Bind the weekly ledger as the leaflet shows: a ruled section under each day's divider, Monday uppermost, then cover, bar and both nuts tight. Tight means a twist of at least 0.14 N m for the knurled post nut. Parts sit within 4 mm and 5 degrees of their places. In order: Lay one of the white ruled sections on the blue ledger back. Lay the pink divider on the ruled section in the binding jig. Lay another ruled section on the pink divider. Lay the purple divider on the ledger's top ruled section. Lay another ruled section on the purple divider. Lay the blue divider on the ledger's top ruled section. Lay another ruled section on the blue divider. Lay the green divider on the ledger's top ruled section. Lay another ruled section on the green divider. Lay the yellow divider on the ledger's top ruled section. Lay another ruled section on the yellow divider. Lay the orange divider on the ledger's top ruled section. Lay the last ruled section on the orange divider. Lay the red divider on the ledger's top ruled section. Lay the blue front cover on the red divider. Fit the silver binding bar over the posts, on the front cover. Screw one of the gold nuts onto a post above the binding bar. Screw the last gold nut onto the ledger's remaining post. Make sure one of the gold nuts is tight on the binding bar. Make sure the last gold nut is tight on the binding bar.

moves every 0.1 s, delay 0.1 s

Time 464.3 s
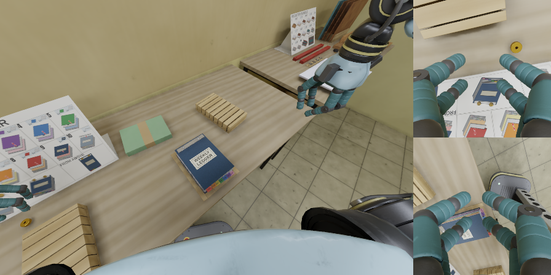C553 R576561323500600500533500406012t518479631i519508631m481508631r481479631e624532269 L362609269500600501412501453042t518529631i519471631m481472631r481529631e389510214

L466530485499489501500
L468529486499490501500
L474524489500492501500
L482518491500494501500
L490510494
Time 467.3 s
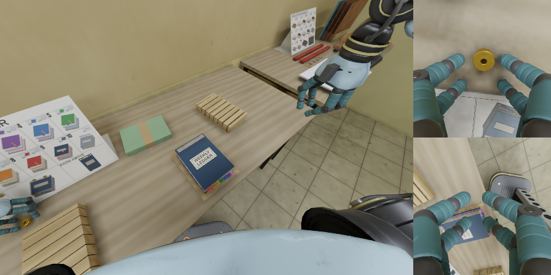C553 R576561323500600500533500406012t518479631i519508631m481508631r481479631e624532268 L344637267500600500430500428040t518528631i519472631m481472631r481528631e378532221

hold
Lt500495500i500505500m500505500r500495500
hold
Lt500495500i500505500r500495500
Lt500495500i500505500m500504500r500495500
Lt500496500i500505500m500504500r500495500
Lt500495500i500505500m500504500r500495500
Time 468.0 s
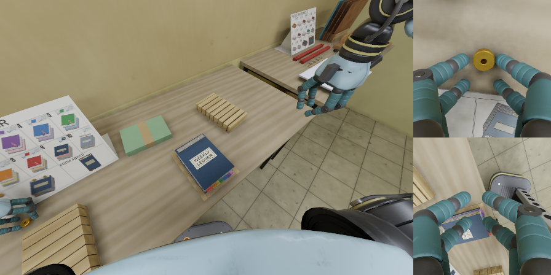C553 R576561323500600500533500406012t518479631i519508631m481508631r481479631e624532268 L344637267500600500430500428027t518521631i519478631m481478631r481522631e378532221

Lt500495500i500505500m500504500r500495500
Lt500501500i500499500m500504500r500495500
Lt500501500i500499500m500504500r500495500
Lm500504500r500495500
Li500501500m500504500r500495500
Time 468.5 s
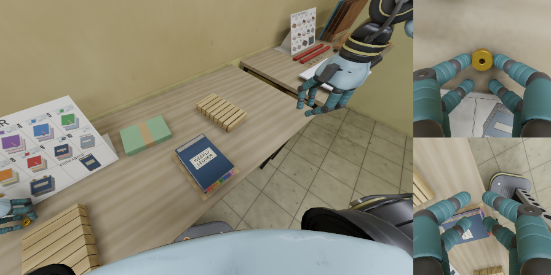C553 R576561323500600500533500406012t518479631i519508631m481508631r481479631e624532268 L344637267500600500430500428025t518520631i519479631m481483631r481514631e378532221

Lm500504500r500495500
Lm500504500r500495500
Lm500504500r500495500
Lm500504500r500495500
L501498500m500504500
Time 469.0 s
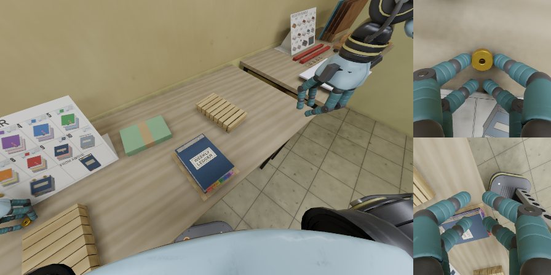C553 R576561323500600500533500406012t518479631i519508631m481508631r481479631e624532268 L344637267500600500430500428024t518520631i519480631m481489631r481507631e378532221

L501496500m500504500
L501492500m500504500
L501489500t500499500i500501500m500503500
L501487499t500494498i500509497m500507496r500492496
L501487499t500489496i500516494m500514493r500484492
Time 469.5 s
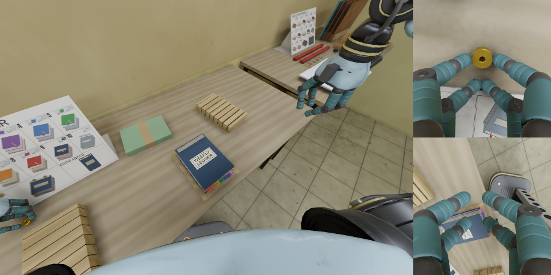C553 R576561323500600500533500406012t518479631i519508631m481508631r481479631e624532268 L344635267500600500430500428023t518520631i519481631m481492631r481506632e379530221

L501488498t500487495i500520492m500519490r500479489
L501491499
L501494499t500502503i500496504m500503500r500500501
Lt500503504i500495505
Lt500502503m500503500
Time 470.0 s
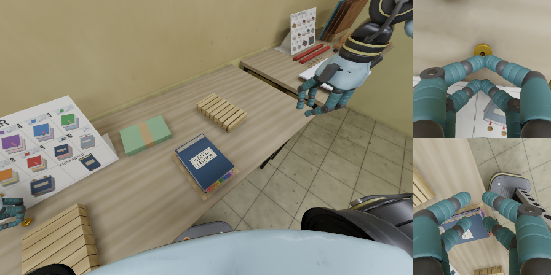C553 R576561323500600500533500406012t518479631i519508631m481508631r481479631e624532268 L344631267500600500430500429000t518510629i519494628m481492631r481505632e380527221

Lt500497501i500500502
Lt500495500i500503501r500498499
Lt500495500i500504501
Lt500511500i500488500m500487499r500514499
Lt500517500i500479500m500479499r500522499
